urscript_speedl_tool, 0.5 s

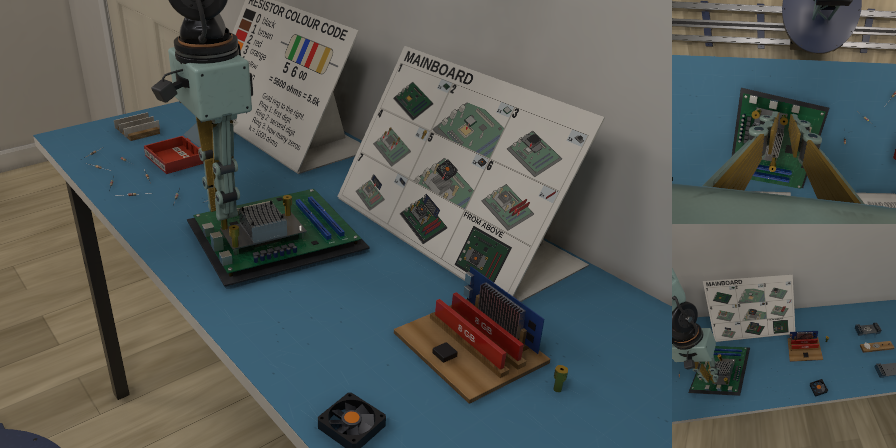R -185 541 985, 0 100 1, -50 0 86, 22. Camera 632, 0 51 86, 100 0 0

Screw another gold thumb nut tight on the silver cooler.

speedl(in_tool([0.000, 0.000, 0.000, 0.00, 0.00, -0.77]), a=5)
rq_move(223)
